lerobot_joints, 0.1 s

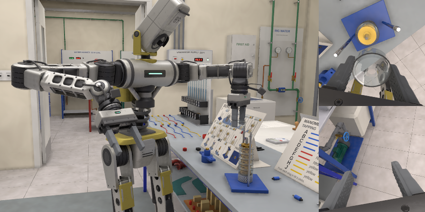R joints 75 90 -87 128 47 -48 -126, 454 -360 257, 72 1 -69, 1 -100 0, 65. L joints 94 46 -92 108 -87 90 73, 425 180 258, 0 0 -100, 19 -98 0, 57. Torso joints 478. Base. Camera 1091 -775 476, -77 63 -13, 63 77 1
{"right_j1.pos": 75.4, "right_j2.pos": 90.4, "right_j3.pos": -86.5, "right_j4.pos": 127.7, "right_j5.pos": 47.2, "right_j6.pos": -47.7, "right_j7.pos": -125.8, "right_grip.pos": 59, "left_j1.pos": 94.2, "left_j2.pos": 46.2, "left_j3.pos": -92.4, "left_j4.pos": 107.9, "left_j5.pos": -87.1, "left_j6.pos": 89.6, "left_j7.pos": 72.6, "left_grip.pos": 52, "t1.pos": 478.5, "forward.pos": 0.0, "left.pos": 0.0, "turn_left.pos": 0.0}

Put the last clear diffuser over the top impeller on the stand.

{"right_j1.pos": 75.5, "right_j2.pos": 90.4, "right_j3.pos": -86.5, "right_j4.pos": 127.8, "right_j5.pos": 47.2, "right_j6.pos": -47.8, "right_j7.pos": -125.7, "right_grip.pos": 59, "left_j1.pos": 93.9, "left_j2.pos": 46.5, "left_j3.pos": -92.5, "left_j4.pos": 105.9, "left_j5.pos": -87.4, "left_j6.pos": 89.5, "left_j7.pos": 70.4, "left_grip.pos": 43, "t1.pos": 478.5, "forward.pos": -0.1, "left.pos": 0.0, "turn_left.pos": 0.0}
